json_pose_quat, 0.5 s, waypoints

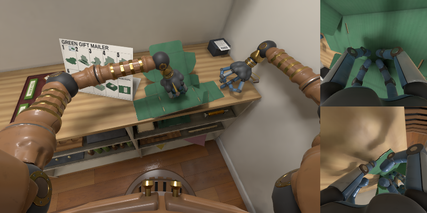R 703 -388 21, -17 52 -84, -27 79 55, 15, tips 0 0 179, 34 0 132, 0 34 132, -34 0 132. L 651 -101 27, 13 -39 -91, -87 40 -29, 27, tips 0 23 178, 24 0 179, 0 -24 179, -24 -1 179. Base. Head 1 57. Camera 105 -1 705, 54 1 -84, 2 -100 0
{"right": {"position": [0.703, -0.388, 0.021], "rotation": [0.045, 0.155, -0.946, -0.282], "gripper": 0.015, "thumb": [0.000, 0.000, 0.179], "index": [0.034, 0.000, 0.132], "middle": [0.000, 0.034, 0.132], "ring": [-0.034, 0.000, 0.132]}, "left": {"position": [0.651, -0.101, 0.027], "rotation": [0.048, 0.508, -0.836, 0.202], "gripper": 0.027, "thumb": [0.000, 0.023, 0.178], "index": [0.024, 0.000, 0.179], "middle": [0.000, -0.024, 0.179], "ring": [-0.024, -0.001, 0.179]}, "base": [0.000, 0.000, 0.000], "head": [0.020, 0.999]}

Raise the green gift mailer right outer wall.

{"right": {"position": [0.699, -0.375, 0.013], "rotation": [0.045, 0.155, -0.946, -0.281]}, "left": {"position": [0.651, -0.101, 0.015], "rotation": [0.048, 0.509, -0.835, 0.202], "gripper": 0.040, "thumb": [0.000, 0.036, 0.184], "ring": [-0.040, 0.007, 0.185]}}
